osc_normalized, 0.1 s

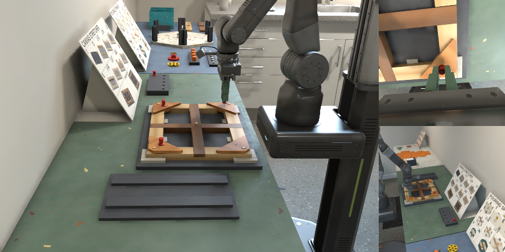R 305 -20 924, 0 0 -100, 0 -100 0, 12. Base. Camera 468 1238 1396, -3 -91 -42, -100 3 2

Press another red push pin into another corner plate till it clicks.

[-0.004, -0.001, -0.016, 0.000, 0.000, 0.000, 1.00, 0.000, 0.000, 0.000]
